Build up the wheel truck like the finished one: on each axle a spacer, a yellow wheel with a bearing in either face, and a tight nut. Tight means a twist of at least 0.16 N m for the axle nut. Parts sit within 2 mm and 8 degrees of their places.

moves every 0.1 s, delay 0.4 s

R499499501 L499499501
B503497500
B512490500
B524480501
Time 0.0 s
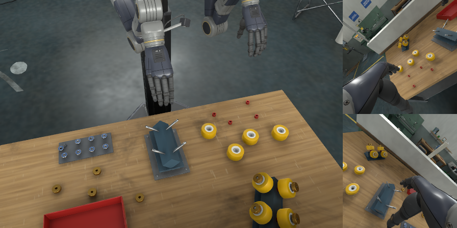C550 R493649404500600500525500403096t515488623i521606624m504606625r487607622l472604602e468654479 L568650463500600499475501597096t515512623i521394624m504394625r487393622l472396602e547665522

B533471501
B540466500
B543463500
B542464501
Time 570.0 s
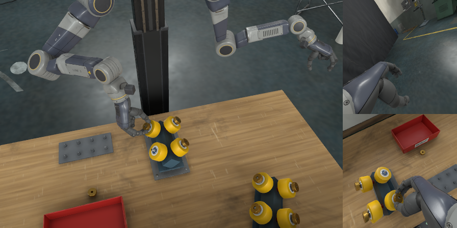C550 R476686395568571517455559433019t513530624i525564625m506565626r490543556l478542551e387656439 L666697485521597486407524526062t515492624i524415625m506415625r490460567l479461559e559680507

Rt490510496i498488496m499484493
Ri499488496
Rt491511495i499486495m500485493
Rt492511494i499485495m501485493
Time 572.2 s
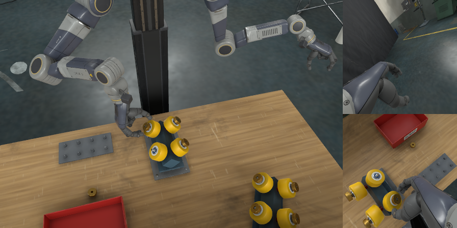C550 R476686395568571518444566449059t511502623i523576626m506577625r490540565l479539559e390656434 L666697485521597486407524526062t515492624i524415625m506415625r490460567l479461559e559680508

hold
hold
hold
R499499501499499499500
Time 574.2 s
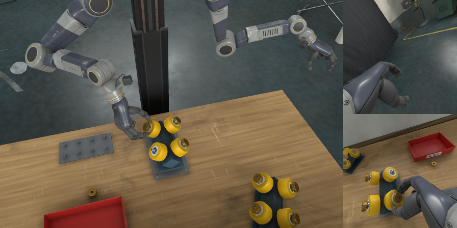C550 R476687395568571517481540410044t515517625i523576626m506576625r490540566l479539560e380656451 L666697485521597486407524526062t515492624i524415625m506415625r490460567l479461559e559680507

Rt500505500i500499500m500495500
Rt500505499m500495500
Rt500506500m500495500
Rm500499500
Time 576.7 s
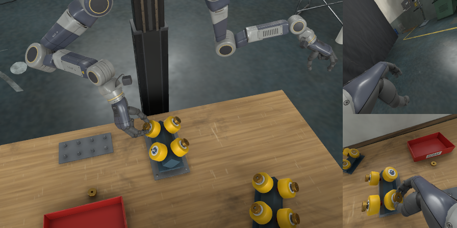C550 R475687395568571517480541411020t514530624i524566626m506564625r490542557l478542551e380656451 L666697485521597486407524526062t515492624i524415625m506415625r490460567l479461559e559680507

R500499502508509502500t509531487
R499499502508508502500e505498486
R499499502507507502500t512531486m499483492
R499500502505504501500
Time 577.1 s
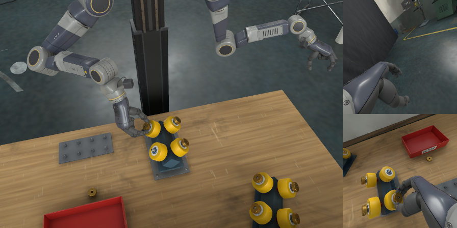C550 R476686395568571518468550420019t511531624i524566626m506564625r490542556l478542551e383657446 L666697485521597486407524526062t515492624i524415625m506415625r490460567l479461559e559680507

hold
Rt513531487
hold
hold
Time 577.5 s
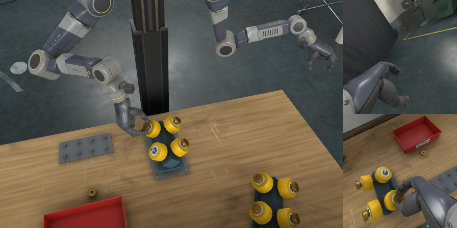C550 R476686395568571517459557429019t510531624i524565626m506564625r490542556l478542551e385657442 L666697485521597486407524526062t515492624i524415625m506415625r490460567l479461559e559680507

Rt514531486i496482493
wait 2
Rt508516495i498490497m500491496
Rt499500500i500499500m500499500
Rt499499500i500501500m500502500
Rt499497500i500502500m500503500
Rt500497500i500503500m500504500
R499499501t502491500i500506500m500508500r500499502l500499502
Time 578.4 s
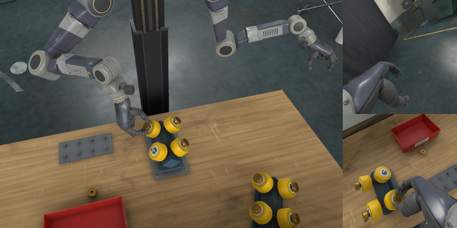C550 R476686395568571518458558430020t511530624i525567626m506564625r490542556l478542551e385657442 L666697485521597486407524526062t515492624i524415625m506415625r490460567l479461559e559680507

Rt503489500i499511499m500510500r501497503l500498504
Rt504491501i499506500m500507500r500499506l500499503
Ri499502500r500499504l501498503
Rr500500503l501498503
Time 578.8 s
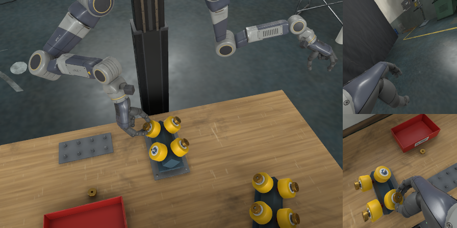C550 R476686396568571518458558430026t510527624i525570626m506568625r490542556l478542551e385657442 L666697485521597486407524526062t515492624i524415625m506415625r490460567l479461559e559680507

Rt501500500r500500502
Rr500500502l500500502
Rr500500502
Rr500500502l500500501
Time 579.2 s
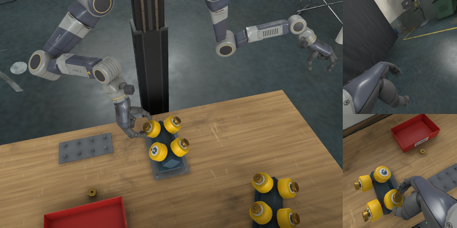C550 R476686396568571518458558430044t514517625i524576626m506576625r490540562l479538557e385657441 L666697485521597486407524526062t515492624i524415625m506415625r490460567l479461559e559680507

Rr500500502l501500502
hold
Rr500500501
Rl500501500
hold
R497498500
R494495499
R490491499
R486487498
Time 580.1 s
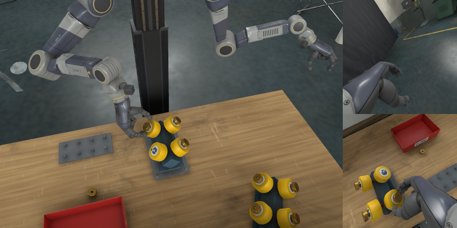C550 R476686396568571518458558430044t515517624i524576626m506576625r490540566l479539559e385657441 L666697485521597486407524526062t515492624i524415625m506415625r490460567l479461559e559680507

R484486495499499501500
R484487492498496501500
R486490490497493501500
R487493490495490501500
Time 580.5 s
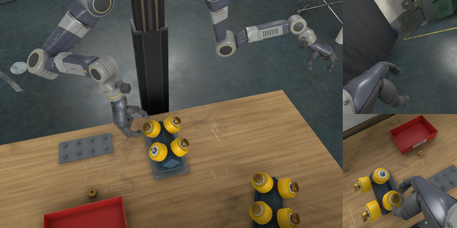C550 R473683395568571518458558430044t515517624i524576626m506576625r490540566l479539559e384656442 L666697485521597486407524526062t515492624i524415625m506415625r490460567l479461559e559680507

R488495491494488501500e490489503
R487496491494486502500
R487496489493485502500
R488496487493485501500
